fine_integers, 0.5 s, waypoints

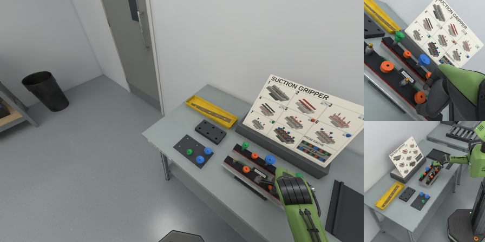R 393 -319 977, -6 -12 -99, 89 -45 1, 23, tips 15 20 124, 15 73 125, 6 44 74, -10 40 66. Base. Camera 128 13 1598, 66 11 -74, 17 -99 0
39286,-31875,97669,26106,15993,-1723,2313,1469,2014,12398,1537,7288,12519,643,4366,7420,-990,4046,6556,0,0,0

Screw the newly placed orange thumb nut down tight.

39303,-31774,101396,28962,12208,-117,2236,1468,2100,12397,1529,7266,12519,641,4403,7450,-996,4125,6480,3,0,0
